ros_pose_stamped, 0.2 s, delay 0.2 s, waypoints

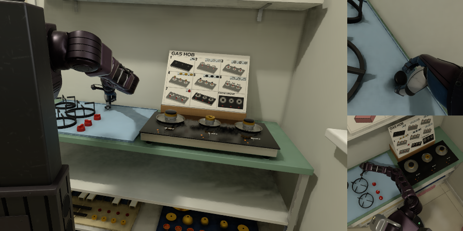R 664 -148 22, 0 0 -100, 100 4 0, 46, tips 12 10 105, 20 69 106, 5 68 106, -8 34 55, -18 33 50. Base. Camera -616 -315 417, 93 -16 -33, -15 -99 6
pose: {position: {x: 0.6643, y: -0.1482, z: 0.0221}, orientation: {x: -0.693, y: -0.721, z: 0.000, w: 0.001}}
gripper: {position: 0.0456}
thumb: {thumb_x: 0.0124, thumb_y: 0.0101, thumb_z: 0.1046}
index: {index_x: 0.0199, index_y: 0.0685, index_z: 0.1058}
middle: {middle_x: 0.0051, middle_y: 0.0682, middle_z: 0.1057}
ring: {ring_x: -0.0082, ring_y: 0.0342, ring_z: 0.0555}
little: {little_x: -0.0181, little_y: 0.0325, little_z: 0.0498}
base: {forward: 0.0000, left: 0.0000, turn_left: 0.000}

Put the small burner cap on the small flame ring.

pose: {position: {x: 0.6658, y: -0.1502, z: 0.0206}, orientation: {x: -0.693, y: -0.721, z: 0.000, w: 0.001}}
gripper: {position: 0.0320}
thumb: {thumb_x: 0.0125, thumb_y: 0.0179, thumb_z: 0.1046}
index: {index_x: 0.0199, index_y: 0.0613, index_z: 0.1058}
middle: {middle_x: 0.0051, middle_y: 0.0596, middle_z: 0.1057}
ring: {ring_x: -0.0082, ring_y: 0.0343, ring_z: 0.0546}
little: {little_x: -0.0180, little_y: 0.0325, little_z: 0.0499}
base: {forward: 0.0002, left: 0.0005, turn_left: 0.001}
